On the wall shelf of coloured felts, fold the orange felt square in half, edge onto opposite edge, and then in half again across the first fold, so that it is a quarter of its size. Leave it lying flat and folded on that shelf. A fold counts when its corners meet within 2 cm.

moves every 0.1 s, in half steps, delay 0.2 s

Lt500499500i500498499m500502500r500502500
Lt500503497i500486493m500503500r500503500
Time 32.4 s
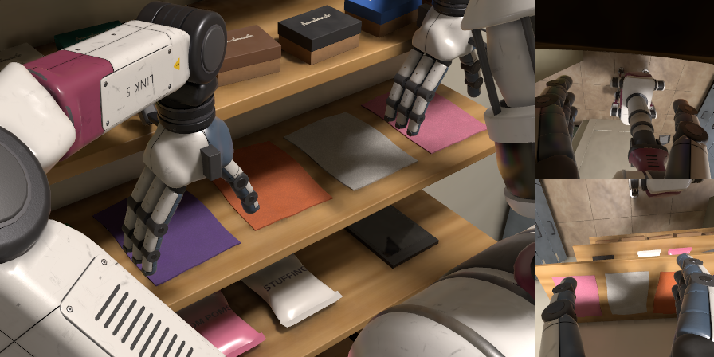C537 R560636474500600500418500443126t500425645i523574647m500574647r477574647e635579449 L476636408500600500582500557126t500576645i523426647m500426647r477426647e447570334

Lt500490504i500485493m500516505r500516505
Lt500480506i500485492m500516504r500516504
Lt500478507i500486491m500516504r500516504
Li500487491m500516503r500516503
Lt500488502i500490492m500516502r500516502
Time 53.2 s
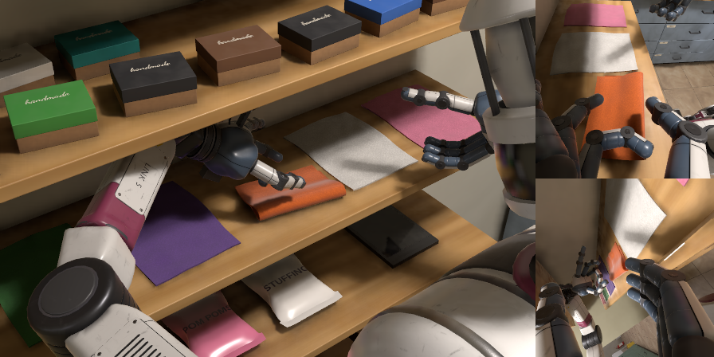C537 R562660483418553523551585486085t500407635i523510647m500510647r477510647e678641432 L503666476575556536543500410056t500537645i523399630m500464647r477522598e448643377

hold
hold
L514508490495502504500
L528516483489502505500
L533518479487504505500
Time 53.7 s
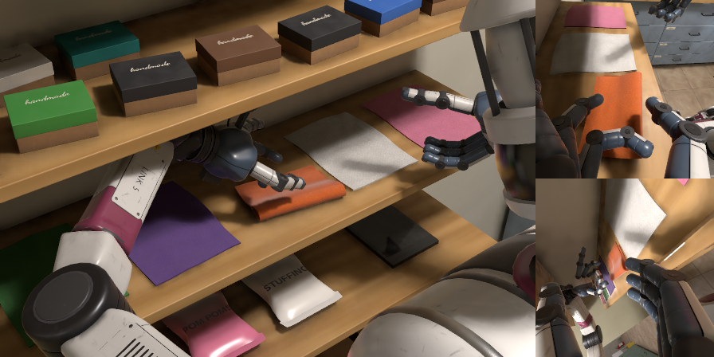C537 R562660483418553523551585486085t500407635i523510647m500510647r477510647e678641432 L504667475575557534542499409056t500537645i523399630m500464647r477522598e448643377

L532520478486504507500
L529524481485504512500
L524528485486504514500
L513526492487502515500
L505520496490502515500
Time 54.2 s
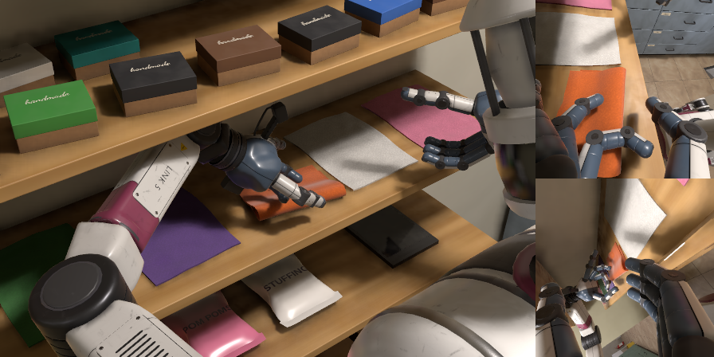C537 R562660483418553523551585486085t500407635i523510647m500510647r477510647e678641432 L512673470570567524540491409056t500537645i523399630m500464647r477522598e450640379

L504512493
L505504489
L504502486
L503500488
L505500489
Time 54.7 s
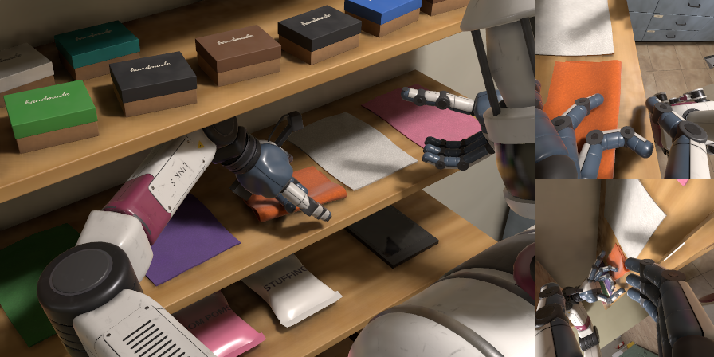C537 R562660483418553523551585486085t500407635i523510647m500510647r477510647e678641432 L513676467566572521540490409056t500537645i523399630m500464647r477522598e451639380

L505500489
hold
L501500498
hold
hold
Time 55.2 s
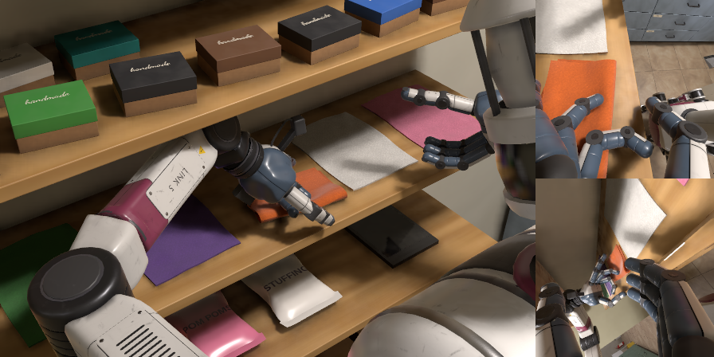C537 R562660483418553523551585486085t500407635i523510647m500510647r477510647e678641432 L514676465566572521540490409056t500537645i523399630m500464647r477522598e449639379

L502502497499500502500
L504502491
L505500489
L504500491
hold
hold
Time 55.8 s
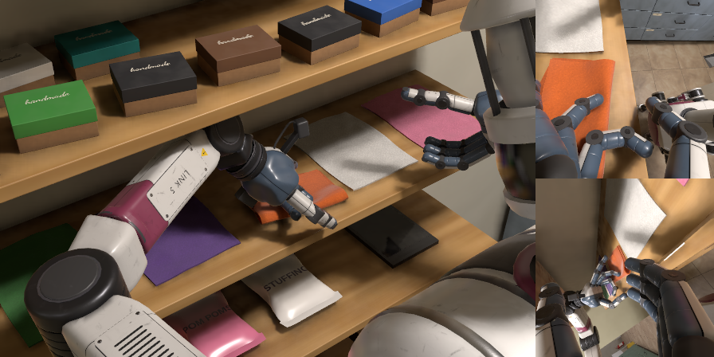C537 R562660483418553523551585486085t500407635i523510647m500510647r477510647e678641432 L515676463565573520540490409056t500537645i523399630m500464647r477522598e448639378

hold
L496476495509496489500
L489456488519492479500
L476456474522482478500
L468466462519474482500
L465470455517470485500
